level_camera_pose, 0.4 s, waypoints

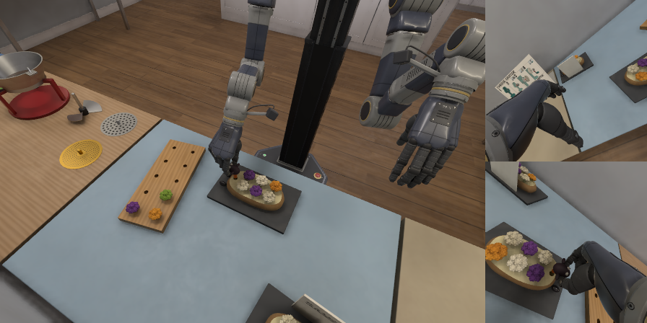R -22 570 435, 6 100 -3, -46 0 -89, 10, tips 15 30 124, 15 65 125, 6 45 63, -10 43 56, -22 42 51. L 352 394 333, 0 100 0, 45 0 89, 96, tips 15 12 123, 21 -106 124, 4 -106 125, -13 -107 122, -28 -104 102. Base. Camera 663, 2 78 63, 100 -2 0
R495643359506600497454500411010t500500500i500500500m500500500r500500500l500500500 L588599333500600500545500589096t500500500i500500500m500500500r500500500l500500500 B500500500

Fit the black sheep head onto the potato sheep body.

R494645360505600497453500412000t501514495i502486496m500499500l501499500 L588598333500600500545500589096
